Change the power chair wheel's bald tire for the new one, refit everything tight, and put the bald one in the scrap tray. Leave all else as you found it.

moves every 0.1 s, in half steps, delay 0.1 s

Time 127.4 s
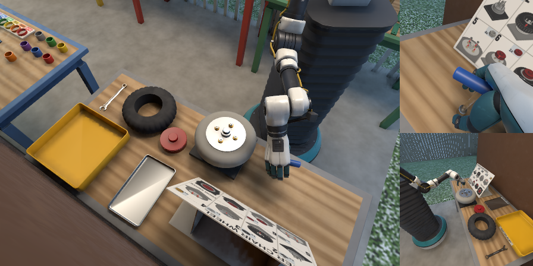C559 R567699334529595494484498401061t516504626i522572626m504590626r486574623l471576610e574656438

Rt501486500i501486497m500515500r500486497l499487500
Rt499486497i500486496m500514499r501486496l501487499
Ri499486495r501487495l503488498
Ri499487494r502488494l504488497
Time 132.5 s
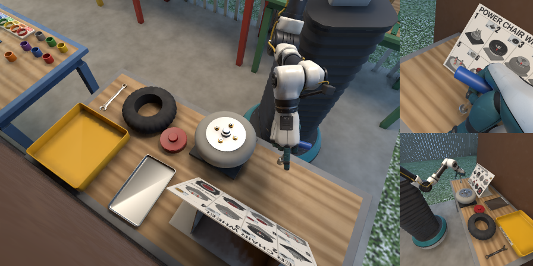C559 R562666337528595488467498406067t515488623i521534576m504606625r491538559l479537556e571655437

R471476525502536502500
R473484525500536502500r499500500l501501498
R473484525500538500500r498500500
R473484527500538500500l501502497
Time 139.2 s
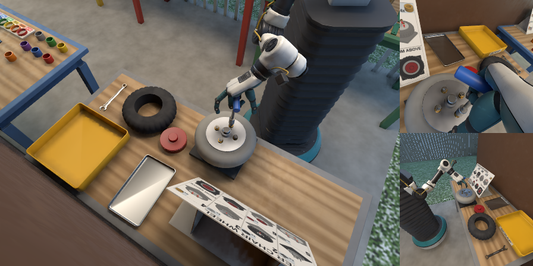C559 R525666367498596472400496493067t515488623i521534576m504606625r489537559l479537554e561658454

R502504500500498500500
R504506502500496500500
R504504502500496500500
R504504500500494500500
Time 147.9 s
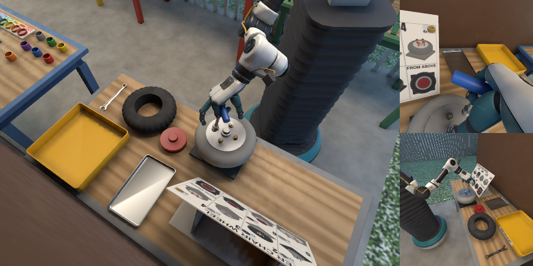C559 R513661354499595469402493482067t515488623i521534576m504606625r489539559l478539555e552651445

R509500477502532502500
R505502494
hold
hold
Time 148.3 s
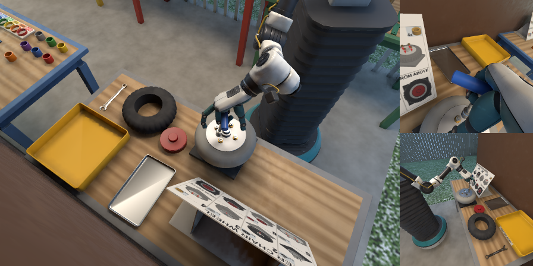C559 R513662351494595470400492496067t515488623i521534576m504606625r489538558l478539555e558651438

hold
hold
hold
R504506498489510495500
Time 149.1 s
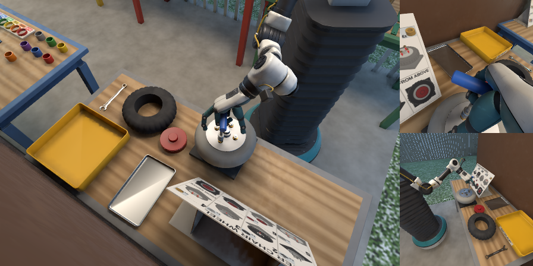C559 R514665350497592461400498504067t515488623i521534576m504606625r489538558l478539555e558652440

hold
R504496502
R502500502
R502502502
R502502504500498500500
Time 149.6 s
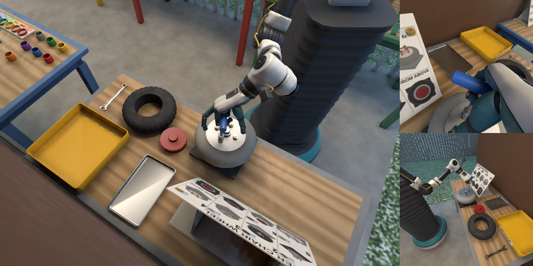C559 R514666350497592461400498504067t515488623i521534576m504606625r489538558l478539555e558652441

R504502504500496500500
R504502504500494500500
R504506502500494500500
R502510500500494500500
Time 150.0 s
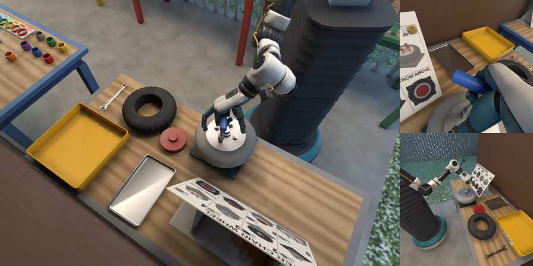C559 R514667350498592461400498500067t515488623i521534576m504606625r489539558l478539555e558653442

hold
hold
hold
R506500503500484500500
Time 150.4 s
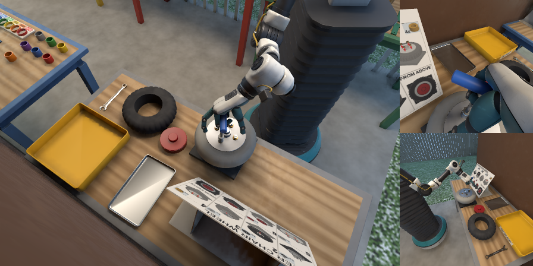C559 R514667350499592461400498498067t515488623i521534576m504606625r489538558l478539555e557653443

R506500503500468500500
R506500503500462500500
R504498502500460500500r501499501l502498499
R504498502500458500500r502498501
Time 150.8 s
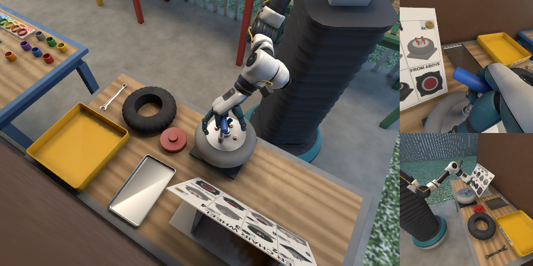C559 R515668351508592462403498475067t515488623i521535577m504606625r490538558l479537555e551652450

R504498504498456500500r502499501l501499498
R504498504498456500500r501501500l499502497
R502498504500456500500r499504499l499503499
R504498504502454500500r498504500l499503500
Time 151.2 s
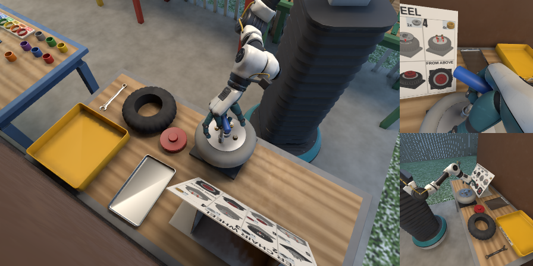C559 R516668352517592465413497450067t515488623i521535577m504606625r492536559l480535555e541648458

R504498504500454500500
R504498504500456498500r499501499l500503499
R504498504500458498500r499501498l500503499
R504498502500458500500r499502497l500503499
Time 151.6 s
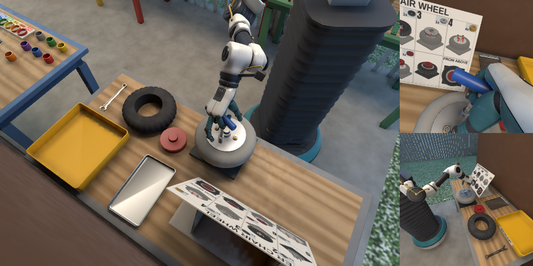C559 R517668353528592474436498423067t515488623i521534576m504606625r490537559l479538555e530640464

R504498500498460500500l500503499
R504498502498462500500r499503498
R502498504500462498500
R502498504500460498500
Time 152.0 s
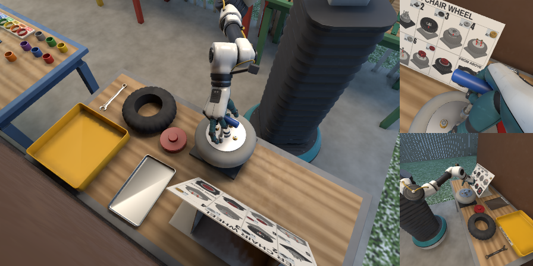C559 R517668354534592482457498410067t515488623i521534576m504606625r489538558l478538554e523633465

R502498502498466500500
R504496500498488500500
R504492498500508500500
R504482498500512500500
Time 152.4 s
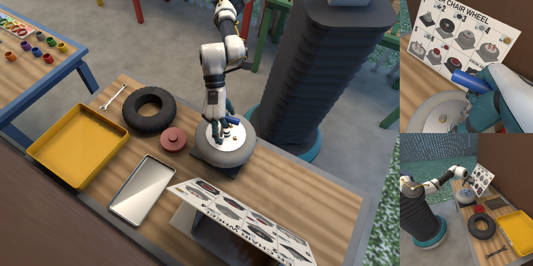C559 R517667354536592485466498406067t515488623i521534576m504606625r489538558l478539554e521630465

R504472498
R502460500
R502456500500504500500
R510470501500526500500
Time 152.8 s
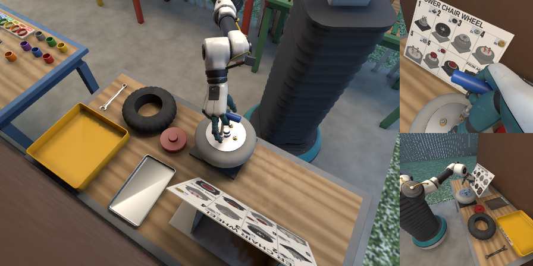C559 R517661354536592484464498407067t515488623i521534576m504606625r489538558l478539555e519627465

R522488500500548500500
R528498499500560500500
R528498497500564500500
R527498497500564500500
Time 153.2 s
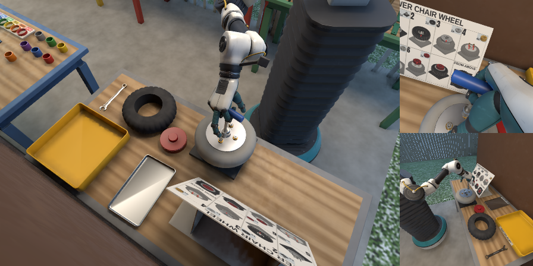C559 R522660354525592470426498433067t515488623i521534576m504606625r489538558l478539555e529640463

R525500497500564502500
R522502498500564502500
R522502498502564500500
R524498501502564500500
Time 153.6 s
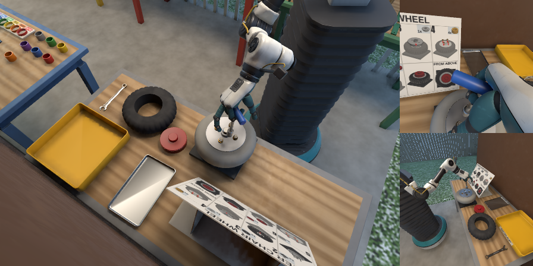C559 R525660353509592462404498474067t515488623i521534576m504606625r489538558l478539554e553654451

R524496501502558502500
R516500500502536502500
R508502501500514500500
hold
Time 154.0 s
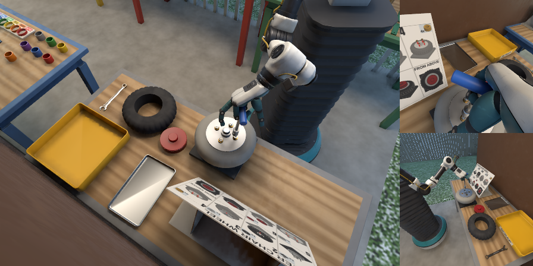C559 R528661353500592461400498496067t515488623i521534576m504606625r489538558l478539554e567656442

hold
hold
hold
hold
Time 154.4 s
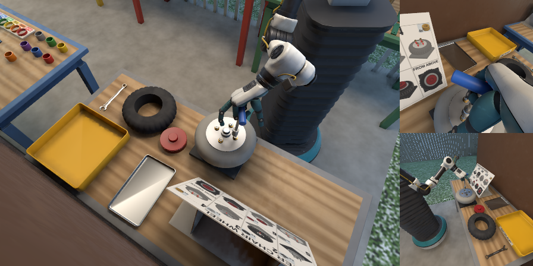C559 R528661353500592461400498496067t515488623i521534576m504606625r489538558l478539554e567656442

hold
R504510502500502498500
R504520504501502494500
R504516504
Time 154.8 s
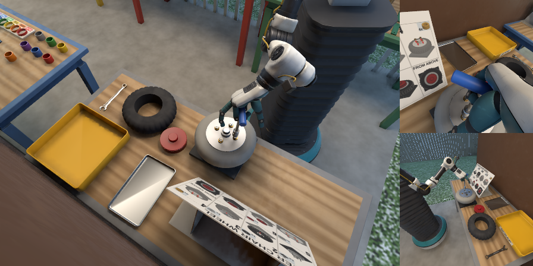C559 R528664353502592461400500497067t515488623i521534576m504606625r489538558l478539554e567656443

hold
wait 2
R502498502
R502500502
R502502502500498500500
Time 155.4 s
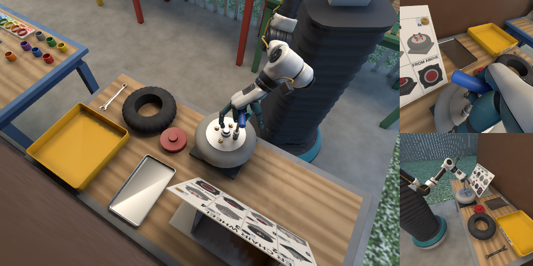C559 R528665353502592461400501497067t515488623i521534576m504606625r489538558l478539554e567657444

R502502500
R502504500500496500500
R502504502500496500500
R504508502500494500500
